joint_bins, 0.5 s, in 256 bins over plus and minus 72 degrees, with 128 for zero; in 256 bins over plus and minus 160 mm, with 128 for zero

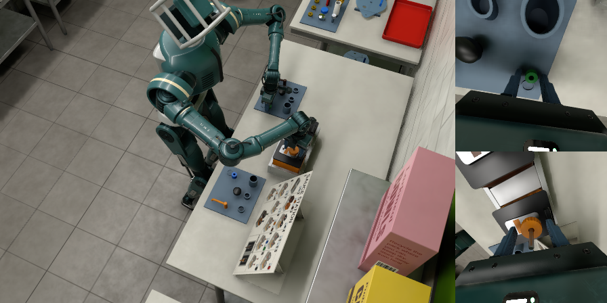R joints 80 21 -87 77 -99 88 -23, 523 -82 160, -1 -1 -100, 98 -18 -1, 60. L joints 56 53 -95 121 -125 74 73, 314 195 22, 0 -1 -100, 0 -100 1, 38. Torso joints 461. Base. Camera 664 -1018 1679, -22 46 -86, 91 41 -2

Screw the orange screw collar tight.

128 128 128 128 128 128 128 116 128 128 128 128 128 128 128 88 128 128 128 128
